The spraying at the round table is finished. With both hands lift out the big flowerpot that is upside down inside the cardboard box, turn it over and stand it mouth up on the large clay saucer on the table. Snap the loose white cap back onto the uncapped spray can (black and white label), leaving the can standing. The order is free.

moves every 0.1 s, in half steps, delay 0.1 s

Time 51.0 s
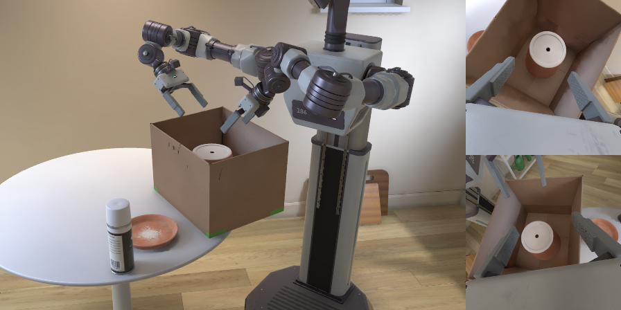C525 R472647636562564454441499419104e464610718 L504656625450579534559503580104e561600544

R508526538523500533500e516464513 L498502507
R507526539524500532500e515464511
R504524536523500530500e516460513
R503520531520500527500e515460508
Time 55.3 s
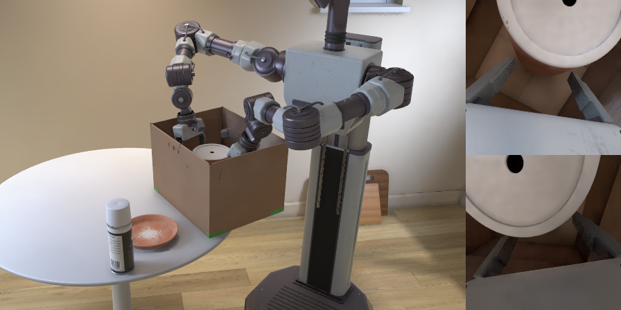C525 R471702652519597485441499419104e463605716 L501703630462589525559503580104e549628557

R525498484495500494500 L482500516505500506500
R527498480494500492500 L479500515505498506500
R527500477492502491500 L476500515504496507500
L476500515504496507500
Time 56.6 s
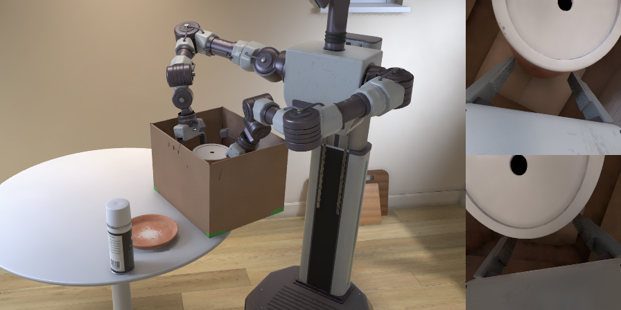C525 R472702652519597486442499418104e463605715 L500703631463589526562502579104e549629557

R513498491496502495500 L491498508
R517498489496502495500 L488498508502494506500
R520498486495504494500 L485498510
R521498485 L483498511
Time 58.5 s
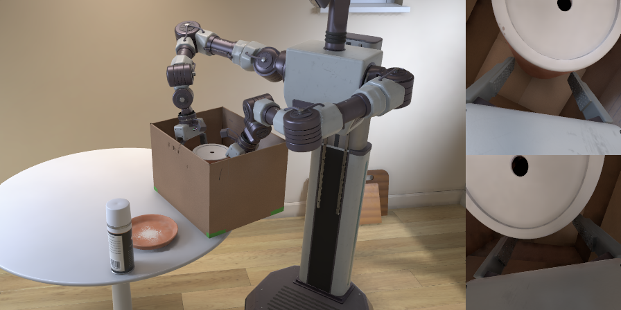C525 R472702652519597485442499419104e463605716 L500703631462589527562503579104e550630557

R530496477 L474496519
R530492477 L474494519
R530490477 L476490518
R530484477 L476484518
R532476478 L477476519
R531470481 L478466521
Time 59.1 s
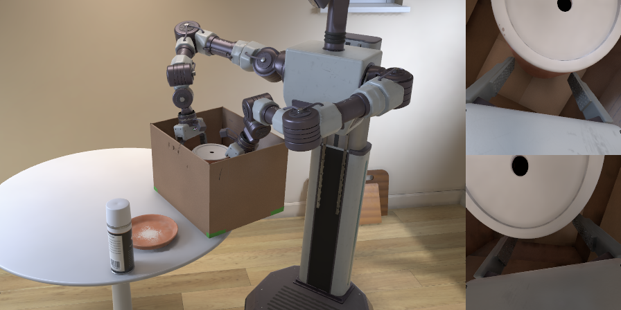C525 R472702651519597485442499419104e463604716 L500703631463589526562503579104e549629557

R531466481 L480456520509492513500
R528460481491502487500 L480450520
R528456481 L480444520
R527450482491502487500 L479440518
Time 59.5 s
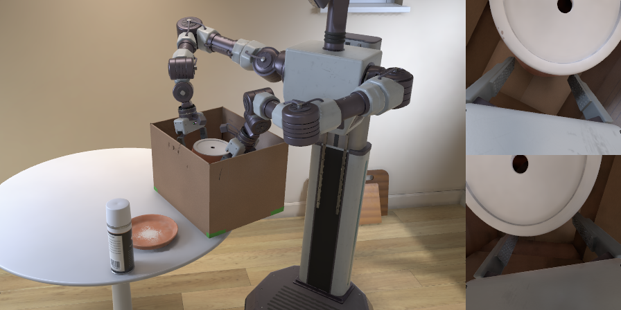C525 R472696651519597484442499419104e464601717 L500698631462589526562504579104e549625557

R527448482 L480436520509494513500
R527446482491502487500 L480434520510494515500
R527446482 L481432518
R527444482490504488500 L480430517510494515500
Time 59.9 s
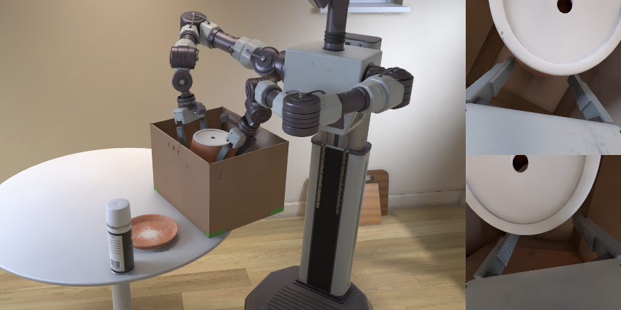C525 R472686651521596484442499419104e467595719 L500689631462589526562503579104e548618557

R527442482488504486500 L480430517510494515500
R526440481490502485500 L480426517511494517500
R524436479489502483500 L482422516513494515500
R526434478487504482500 L483420511513494518500e512468487
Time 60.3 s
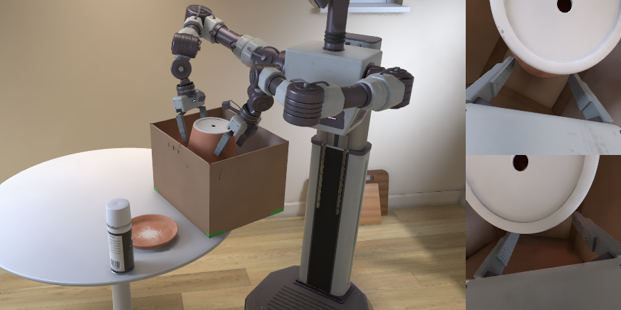C525 R473675651523596482441499419104e471590721 L500678631460588527562504578104e549610556

R526430475486504480500 L484416509514494520500e520450483
R525426474485504479500 L482414507515496521500e526450478
R525422474483506477500 L484410506515496521500
R525422474482506479500 L484408506515496521500
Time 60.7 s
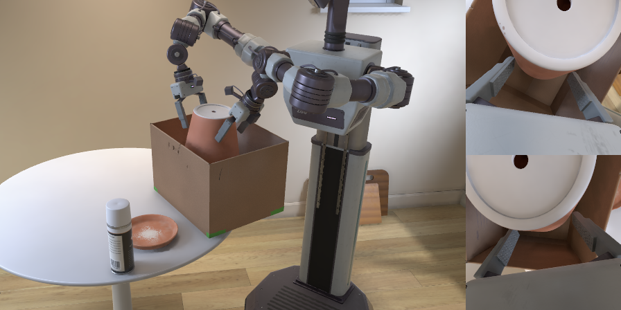C525 R473662650529593478441499419104e475585723 L500664629457585531562503578104e554600552

R525420474482506479500 L483406504515496521500
R525420474482506479500 L484408506515496521500
R525422474483506477500 L484410506517498520500
R523428475485506479500 L484416506517498520500
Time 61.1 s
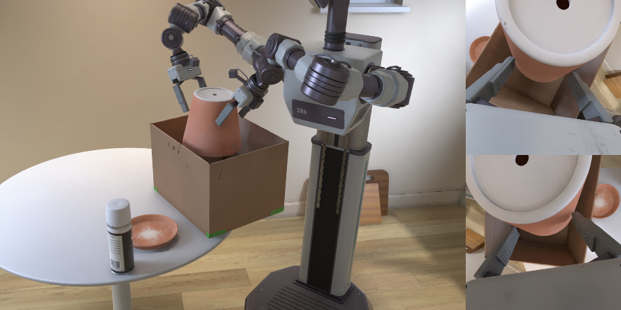C525 R474647647537588471440499420104e478580724 L501649626452580535563504577104e560592547

R522434476484506482500 L484422506515496521500
R522446479486504483500 L485434510513496518500
R521456482488504486500 L485444513513496515500
R520468483490506488500 L483456514512496514500
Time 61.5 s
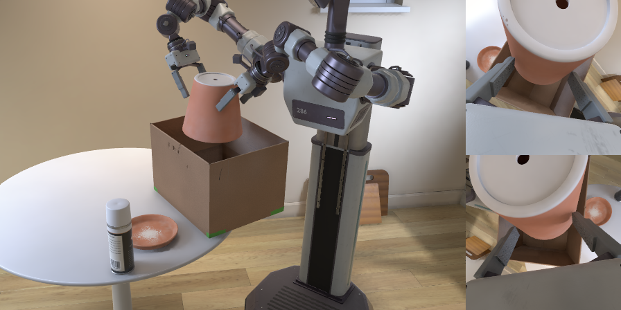C525 R475634645544583465439499421104e480576724 L501636624448575540564504577104e566589543

R518480484 L485466516
R520488486
L484482519
hold
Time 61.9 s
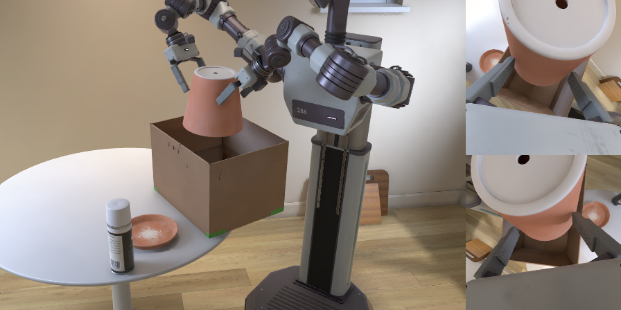C525 R475630644546581463439499421104e481575723 L501632623447574541564503577104e568587542

hold
R520496483492504491500 L483486514510496512500
R520496478491506489500 L484484509
R522494468488508486500 L485484497512498514500
R524494461489508483500 L484482490514500514500
